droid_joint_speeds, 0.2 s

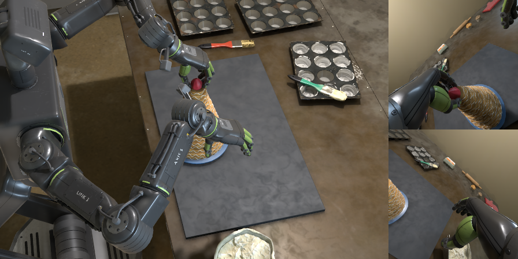R joints 108 59 -83 108 81 -82 44, 498 -251 1079, 0 0 -100, 100 10 0, 78, tips 15 0 124, 21 94 126, 4 93 126, -13 94 122, -28 93 108. L joints 106 21 -81 104 70 -92 76, 481 -1 1073, 3 0 -100, -99 10 -3, 27, tips 16 -26 125, 21 -68 125, 4 -68 126, -13 -62 122, -28 -64 109. Torso joints 363. Base. Camera 202 -1134 2288, 15 62 -77, 97 -23 0

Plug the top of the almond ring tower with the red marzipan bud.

[0.00, 0.00, 0.00, 0.00, 0.00, 0.00, 0.00, 0.18, 0.000, 0.000, 0.000, 0.000, 0.000, 0.000, 0.000, 0.000, 0.000, 0.000, 0.000, 0.000, 0.000, 0.000, 0.000, -0.01, 0.00, 0.00, 0.01, -0.01, 0.00, 0.01, 0.87, -0.001, 0.020, 0.003, 0.003, -0.009, 0.000, 0.003, -0.007, 0.002, 0.000, 0.000, 0.000, 0.000, 0.000, 0.000, 0.000, 0.000, 0.000, 0.00]
